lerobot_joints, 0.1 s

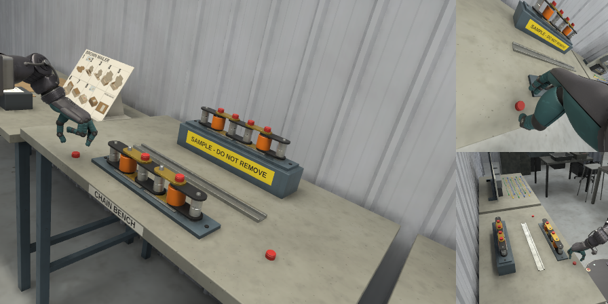R joints -31 89 21 -34 -73 69, 581 211 907, 0 0 -100, 85 -53 0, 56, tips 15 12 122, 23 83 123, 6 83 123, -9 32 78, -18 32 70. Torso joints 617. Base. Camera 178 -720 1311, 73 59 -35, 68 -71 21
{"j1.pos": -30.8, "j2.pos": 88.8, "j3.pos": 21.0, "j4.pos": -34.0, "j5.pos": -73.2, "j6.pos": 68.6, "grip.pos": 60, "thumb_x.pos": 15.4, "thumb_y.pos": 12.3, "thumb_z.pos": 122.0, "index_x.pos": 23.3, "index_y.pos": 82.8, "index_z.pos": 122.6, "middle_x.pos": 6.2, "middle_y.pos": 83.0, "middle_z.pos": 122.6, "ring_x.pos": -8.9, "ring_y.pos": 31.5, "ring_z.pos": 78.4, "little_x.pos": -18.2, "little_y.pos": 32.2, "little_z.pos": 69.8, "t1.pos": 617.4, "forward.pos": 0.0, "left.pos": 0.0, "turn_left.pos": 0.0}

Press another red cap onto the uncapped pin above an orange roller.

{"j1.pos": -30.8, "j2.pos": 88.9, "j3.pos": 21.0, "j4.pos": -33.9, "j5.pos": -73.2, "j6.pos": 68.5, "grip.pos": 60, "thumb_x.pos": 15.4, "thumb_y.pos": 12.0, "thumb_z.pos": 122.0, "index_x.pos": 23.3, "index_y.pos": 83.0, "index_z.pos": 122.5, "middle_x.pos": 6.2, "middle_y.pos": 83.1, "middle_z.pos": 122.6, "ring_x.pos": -8.8, "ring_y.pos": 30.6, "ring_z.pos": 77.3, "little_x.pos": -17.9, "little_y.pos": 32.7, "little_z.pos": 69.8, "t1.pos": 617.4, "forward.pos": 0.0, "left.pos": 0.1, "turn_left.pos": 0.0}
